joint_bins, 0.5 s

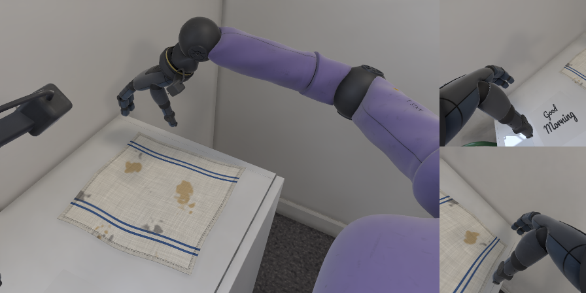R joints 81 59 -56 90 66 -69 21, 645 -390 889, 0 1 -100, 100 9 1, 83, tips 17 -11 104, 26 92 107, 7 92 107. L joints 127 16 -81 97 78 -96 79, 536 20 1077, 0 0 -100, -100 0 0, 83, tips 17 11 104, 26 -92 107, 7 -92 107. Torso joints 205. Camera 294 59 1324, 29 -68 -68, -89 -44 6

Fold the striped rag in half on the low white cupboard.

118 121 125 113 120 143 125 123 128 144 129 128 113 128 128 113 128 128 128 128 128 128 128 128 255 128 128 128 128 128 128 128 128 128 128
